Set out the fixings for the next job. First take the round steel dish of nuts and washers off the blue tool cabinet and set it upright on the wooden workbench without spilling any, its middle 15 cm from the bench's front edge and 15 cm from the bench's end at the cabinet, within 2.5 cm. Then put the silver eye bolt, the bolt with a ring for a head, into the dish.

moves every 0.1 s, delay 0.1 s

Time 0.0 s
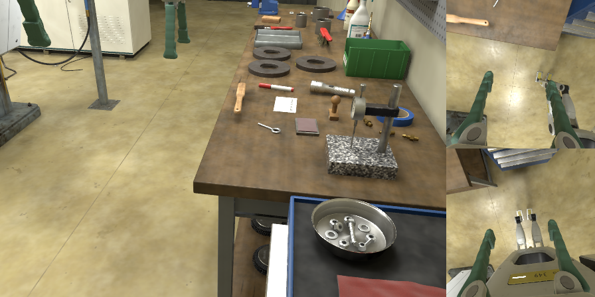C530 R427546392500600500485500401124e404470322 L471579513500600500485500401124e404493539

hold
L501501499499501499500
L501503498498501498496e495501504
L502506497496503496500e490503508
L503509494494505493497e484509514
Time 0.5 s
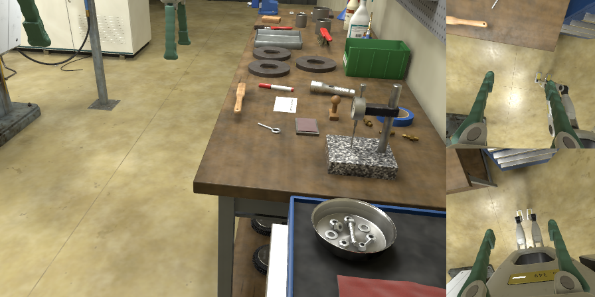C530 R427546392500600500485500401124e404470322 L471580512502600498484498401120e403494540

L504513492491507491500e479515519
L506514490490508489496e477522522
L507515487489508488500e480534527
L507516486488509488496
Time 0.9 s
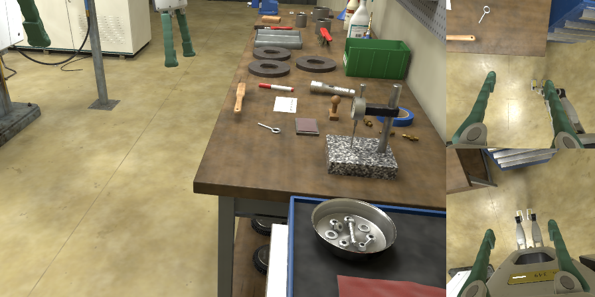C530 R427546392500600500485500401124e404470322 L473586508516598484472489405113e394500547

L507515486489508489500
L506514487490507490500
L506511487491507491497
L505509488493506493500e495541510
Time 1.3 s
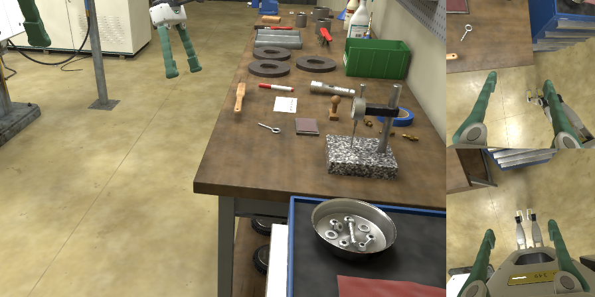C530 R427546392500600500485500401124e404470321 L476591503527591468460481411109e388521558

L505507490495504494500e494522505
L504506491495504495500e492509503
L504506491495504495496e490498502
L506509486493505493500e489494502
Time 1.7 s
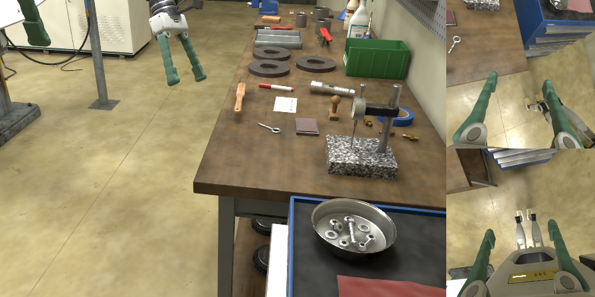C530 R427546392500600500485500401124e404470322 L479595498533584456449477417104e385533561

L510511480491507490494
L513513475493508490500
L514513472498508491491
L514510474503506494500
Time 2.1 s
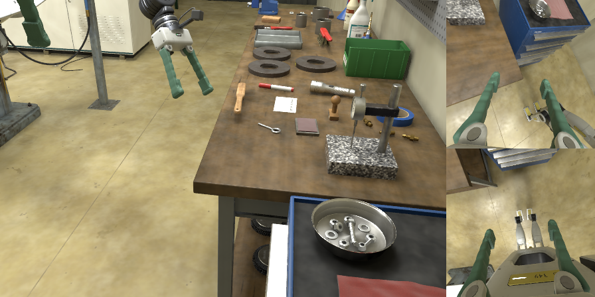C530 R427546392500600500485500401124e404470322 L483600488539574445438477425094e383535562

L512508478507504497500
L511506481509504498500e540552486
L510504481510504498493
L512501477510503498500
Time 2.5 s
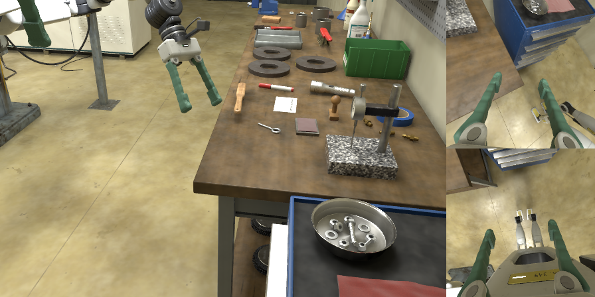C530 R427547392500600500485500401124e404470322 L489604479538577450431488428085e397555559

L514501475508503499500
L514502474507503499500
L514502474508502499493e536500476
L513502474508502499500e533486479
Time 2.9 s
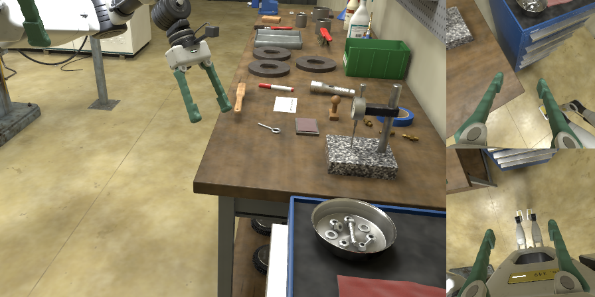C530 R427546392500600500485500401124e403470322 L495604468538582457428498431078e416567548

L514501474508503498500e531482479
L514503473508503498493e531483477
L517502468509503498500e535478470
L519504462511504498500e540475461
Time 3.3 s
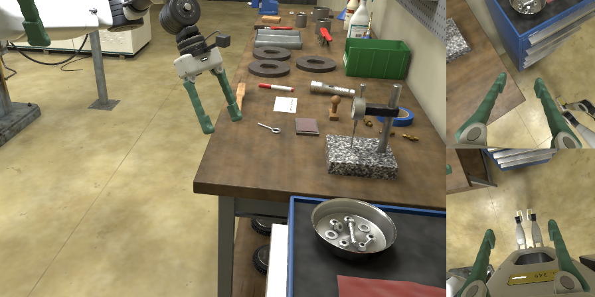C530 R427546392500600500485500401124e404470322 L501605458538586465425506434067e431559539

L522503457512505497493e541472453
L523504455513505498500e539470446
L524503454513505497493e534465440
L524502454513505497500e528461436
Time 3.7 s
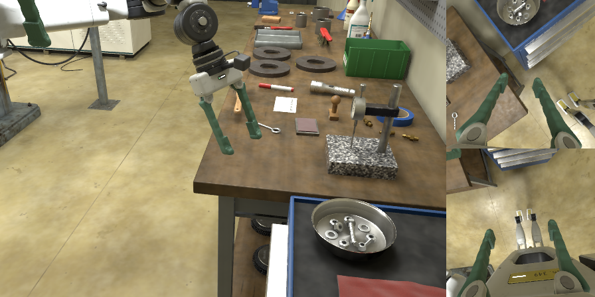C530 R427546392500600500485500401124e404470322 L513607437538590480420521443057e449547519

L524502453513505497493e522461432
L524504454513505497500e517470427
L525503454512505497493e511482426
L523503455511505497500e507492425
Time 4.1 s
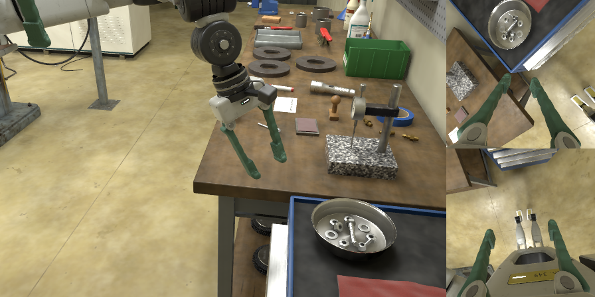C530 R427546392500600500485500401124e404470322 L524608418540591496417534456044e461531489

L521504457511504497492e500496426
L518506462511504497500e495498428
L517502465510505497500e487494430
Re501499499 L510503476508504498500e489500449
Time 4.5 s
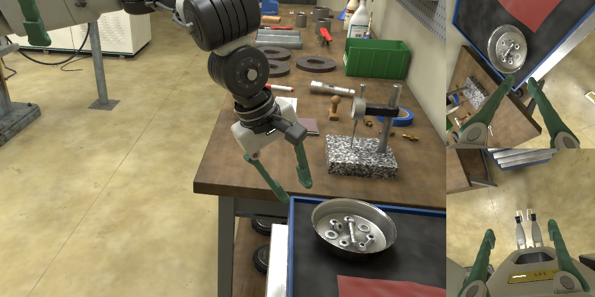C530 R427546392500600500485500401124e403470322 L534610401543590509416543468032e462528456

L505501488e496506479
Le503514499
Le503509505
Le503512503
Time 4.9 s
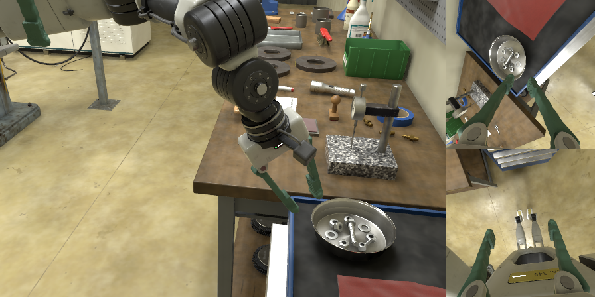C530 R427547392500600500485500401124e403470322 L537610396544589512416546473032e459529442

L500500499500500500503e502510501
L504510493501500500500e498513488
L510518487502501500500
L511516488502501499495
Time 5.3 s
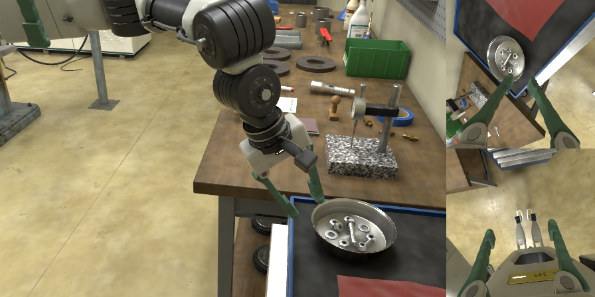C530 R427546392500600500485500401124e404470322 L538612394545589513415546473035e460535441

L505517495
L503508499
hold
hold
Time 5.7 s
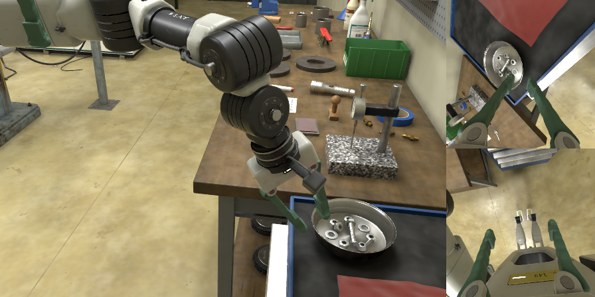C530 R427546391500600500485500401124e404470322 L541617392545588514415547475030e458539433

hold
L500501499
hold
L500500500
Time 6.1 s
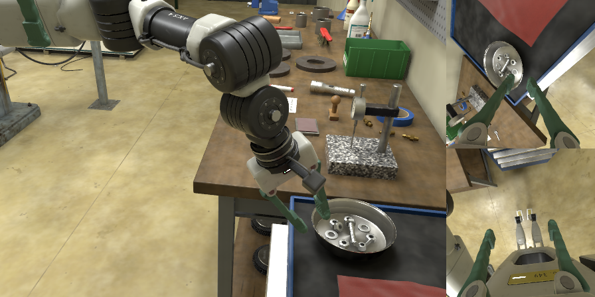C530 R427546392500600500485500401124e404470322 L541617392545588514416547475030e458539433

hold
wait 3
Le501507501
Le501511501
Le501511501
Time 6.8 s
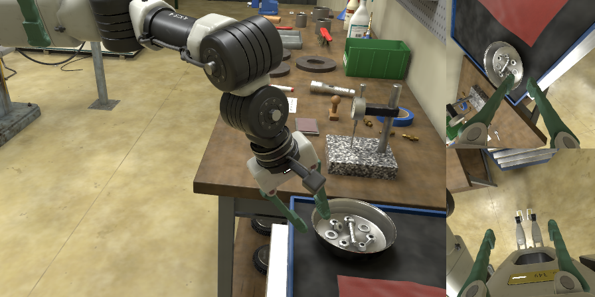C530 R427546392500600500485500401124e404470322 L541617392545588514416547475030e458540433

hold
Le501510502
hold
Le501510501
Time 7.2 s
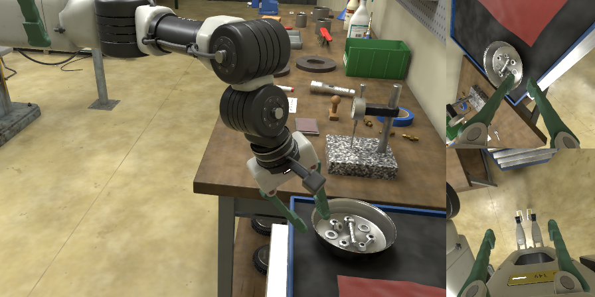C530 R427546392500600500485500401124e404470322 L541617392545588514416547475030e458544434

hold
Le501510502
Le501511502
Le501511502
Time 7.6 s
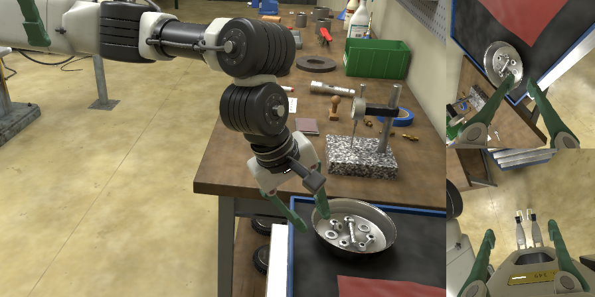C530 R427546392500600500485500401124e404470322 L541617392545588514416547475030e458548434

Le500510502
Le500510501
Le500511501
Le500512501
